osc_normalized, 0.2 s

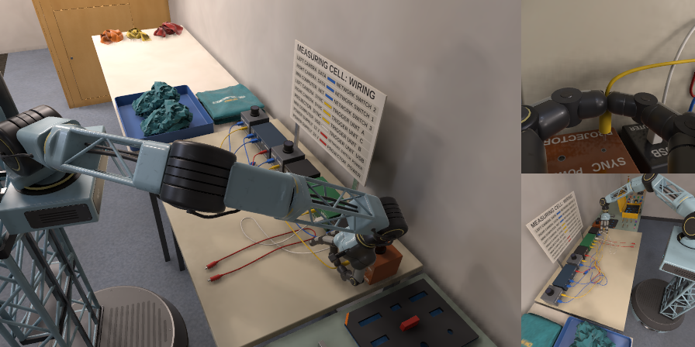R 796 -243 39, -17 28 -94, -23 92 32, 0, tips 0 -13 158, 30 95 176, 0 7 161, -30 95 176. Base. Camera 413 -843 909, 19 76 -62, 97 -23 1

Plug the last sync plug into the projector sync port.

[0.039, 0.008, 0.003, -0.039, -0.030, 0.000, 1.00, 0.000, 0.000, 0.000, 0.000, 0.000, 0.000, 0.000, 0.000, 0.000, 0.000, 0.000, 0.000, 0.000, 0.000, 0.000]
